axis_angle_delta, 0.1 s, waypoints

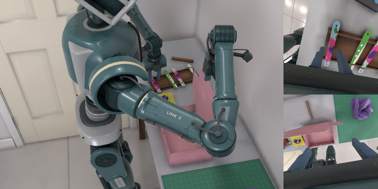R 362 -207 386, 0 0 -100, 0 -100 0, 110. L 283 274 48, 0 0 -100, 99 12 0, 34. Base. Camera -36 -935 1141, 15 71 -69, 97 -23 -3

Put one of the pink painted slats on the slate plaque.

right position: 0.0 0.0 0.0
left position: -0.1 0.1 -2.2; rotation: 0.60 0.35 -0.72 0.7
base: -0.1 0.0 0.0
